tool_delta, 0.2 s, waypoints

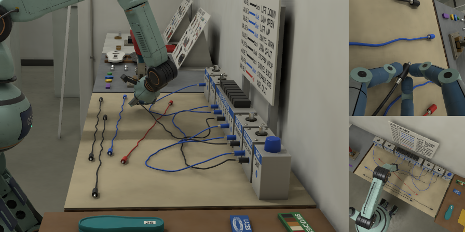R -121 525 2024, -36 56 75, 65 -42 63, 12, tips 0 -16 146, 11 6 144, -13 8 146. Base. Camera 1344, 1 28 96, 100 -2 0

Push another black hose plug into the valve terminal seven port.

R509519475494495495497t500501499i500500500m502497499 B500500500
